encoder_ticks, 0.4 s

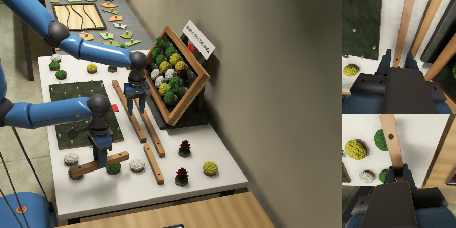R joints 19 -3 108 0 -105 -33, 397 -325 89, 0 -1 -100, 25 -97 1, 21. L joints -26 40 46 0 -85 119, 594 -38 85, 0 0 -100, 100 4 0, 38. Torso joints 785. Base. Camera 218 -1415 1027, 30 78 -55, 95 -31 8
2263,2014,3280,2044,854,1669,21,1749,2497,2567,2048,1082,3401,38,785,0,0,2048

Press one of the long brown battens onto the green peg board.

2235,2006,3297,2049,844,1708,9,1749,2496,2570,2048,1081,3400,38,785,0,0,2048
